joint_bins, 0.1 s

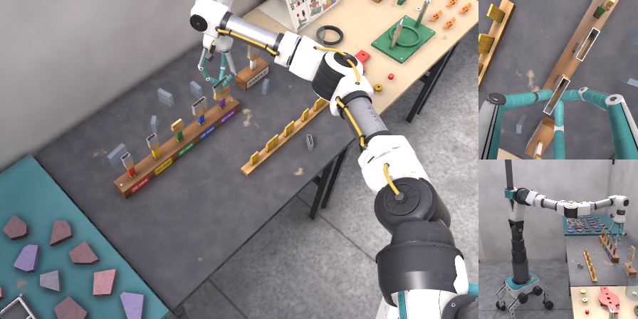R joints 56 75 -41 63 76 -100 23, 450 -761 172, -2 3 -100, 77 -63 -3, 10, tips 0 -16 199, 10 6 197, -5 4 199. Torso joints 369. Base. Camera 307 160 1188, 5 -53 -84, -100 -10 0

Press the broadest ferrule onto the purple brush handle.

129 127 128 126 128 129 126 0 128 128 128 128 128 128 128 128 128 128 128 128 128
